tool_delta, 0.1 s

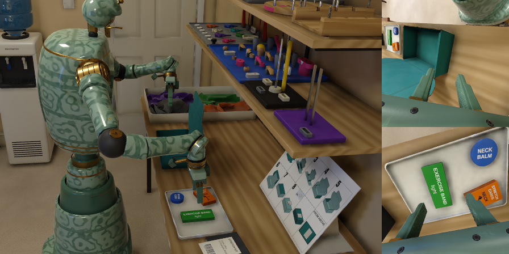R 61 848 1203, 8 100 1, -19 1 98, 72. L -71 773 1886, 6 77 -64, -7 64 76, 40. Base. Camera 1689, 2 43 90, 100 -4 0

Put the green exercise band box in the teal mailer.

R501481513499500499500 L500500500 B500500500
